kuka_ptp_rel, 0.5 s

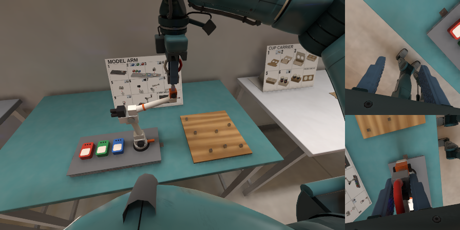R joints 111 24 -91 86 -71 98 -26, 472 -77 350, 1 1 -100, -100 0 -1, 24. L joints 99 96 -88 123 96 -100 59, 310 419 248, 0 0 -100, 52 -85 0, 55. Torso joints 488. Base. Head -10 45. Camera 110 -14 556, 70 -12 -71, -17 -99 0

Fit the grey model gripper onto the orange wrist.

R: PTP_REL {A1 -1.62, A2 1.15, A3 -0.30, A4 1.33, A5 -0.52, A6 -1.52, A7 0.14}
R: GRIP(20.8)
